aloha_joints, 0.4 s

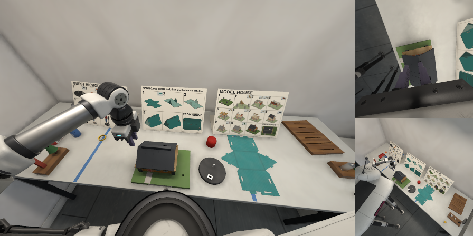R joints -85 104 75 130 70 93 -120, 574 103 234, 0 0 -100, 95 -30 0, 23. Torso joints 676. Base. Camera 250 -18 650, 70 -15 -70, -21 -98 0
[-1.482, 1.810, 1.309, 2.264, 1.222, 1.617, -2.087, 0.21, 0.676, 0.000, 0.000, 0.000]

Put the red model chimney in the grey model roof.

[-1.483, 1.810, 1.308, 2.264, 1.222, 1.617, -2.087, 0.21, 0.676, 0.010, 0.072, 0.003]
